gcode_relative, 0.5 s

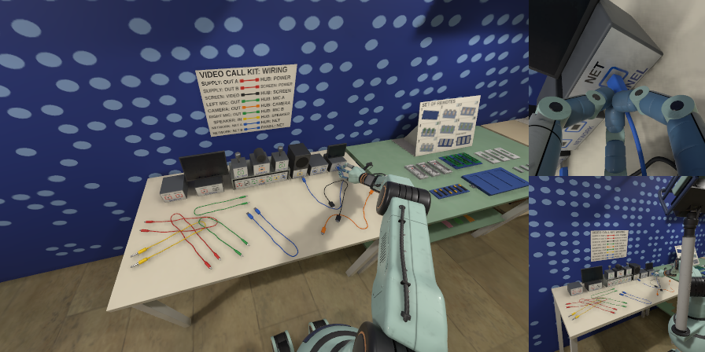R 684 -432 44, 91 11 -41, -40 -7 -91, 0, tips 0 -11 147, 6 1 141, -6 2 142. Base. Head -14 44. Camera 52 190 731, 70 -17 -69, -24 -97 0

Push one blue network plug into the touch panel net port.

G91 G1 X-9.8 Y1.5 Z7.4 A0.7 B0.8 C-0.3 S21.2
M100 (thumb) 0.0 -7.8 0.7
M100 (index) 15.6 8.7 8.8
M100 (middle) -14.1 6.9 7.1
